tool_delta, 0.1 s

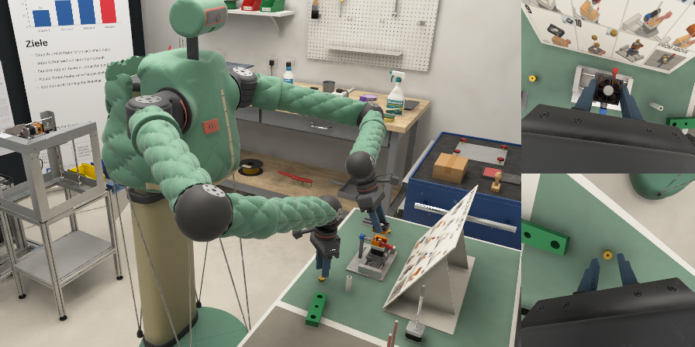R 199 855 1185, 0 100 1, -30 0 95, 33. L 390 753 1280, 37 91 -21, -50 0 -86, 41. Base. Camera 900, 0 41 91, 100 -1 0

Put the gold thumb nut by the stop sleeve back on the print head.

R499502500 L500498499500500500494 B500500500
